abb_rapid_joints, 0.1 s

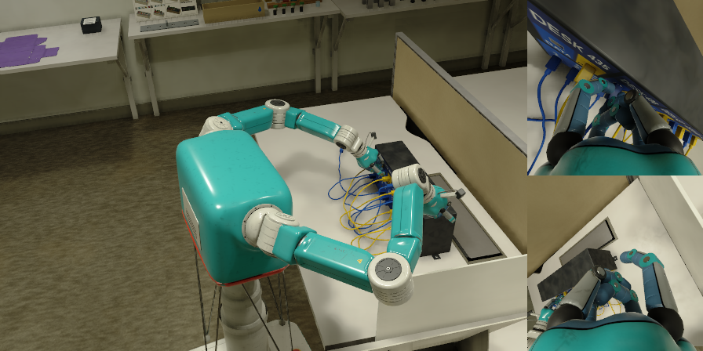R joints 65 78 -39 118 -112 82 54, 531 -334 1023, 64 0 -77, -77 0 -64, 0, tips 0 18 95, 18 0 123, 0 -16 67, -18 0 123. L joints 71 44 -68 91 -133 59 53, 629 143 839, 62 -19 -76, 72 -23 65, 0, tips 0 -18 95, 10 0 119, 0 16 67, -11 0 120. Torso joints 358. Base. Camera -305 -1257 2014, 26 77 -58, 93 -36 -7
T_ROB_R: MoveAbsJ [65.3,78.3,-38.7,117.7,-111.6,81.7,53.5], vmax, fine, tool0;
T_ROB_R: g_MoveTo 0.0;
T_ROB_R: Set_thumb [0.0,17.9,95.4];
T_ROB_R: Set_index [18.5,0.0,123.3];
T_ROB_R: Set_middle [0.0,-16.1,66.8];
T_ROB_R: Set_ring [-18.2,0.0,123.4];
T_ROB_L: MoveAbsJ [70.8,44.4,-67.6,91.4,-132.7,58.7,52.6], vmax, fine, tool0;
T_ROB_L: g_MoveTo 0.0;
T_ROB_L: Set_thumb [0.0,-18.0,95.4];
T_ROB_L: Set_index [9.6,0.0,118.8];
T_ROB_L: Set_middle [0.0,16.1,66.9];
T_ROB_L: Set_ring [-10.7,0.0,119.5];
Set_torso [357.9];
Set_base [0.0,0.0,0.0];

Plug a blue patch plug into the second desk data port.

T_ROB_R: MoveAbsJ [65.3,78.2,-38.7,117.5,-111.6,81.7,53.5], vmax, fine, tool0;
T_ROB_R: Set_thumb [0.0,23.8,85.5];
T_ROB_R: Set_index [18.3,0.0,123.3];
T_ROB_R: Set_middle [0.0,-16.0,75.6];
T_ROB_R: Set_ring [-18.1,0.0,123.5];
T_ROB_L: MoveAbsJ [70.8,44.3,-67.6,91.2,-132.8,58.5,52.5], vmax, fine, tool0;
T_ROB_L: Set_thumb [0.0,-23.3,85.1];
T_ROB_L: Set_index [-2.0,0.0,112.9];
T_ROB_L: Set_middle [0.0,16.2,75.3];
T_ROB_L: Set_ring [1.0,0.0,113.2];
